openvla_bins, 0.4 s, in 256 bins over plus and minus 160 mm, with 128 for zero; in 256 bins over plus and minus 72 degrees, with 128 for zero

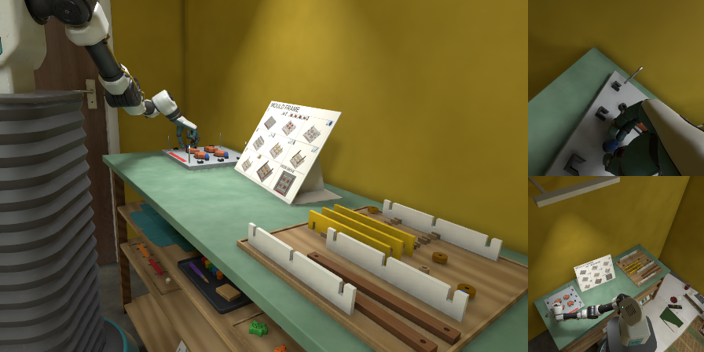R -343 -136 1546, -5 96 27, 83 -11 55, 24, tips 15 28 124, 24 67 125, 6 68 125, -10 41 59, -21 39 54. Base. Camera 1126, 5 -96 -27

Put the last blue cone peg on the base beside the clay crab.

129 106 114 128 130 128 65 128 128 128 128 128 128 128 128 128 128 127 133 128 128 130 128 128 128
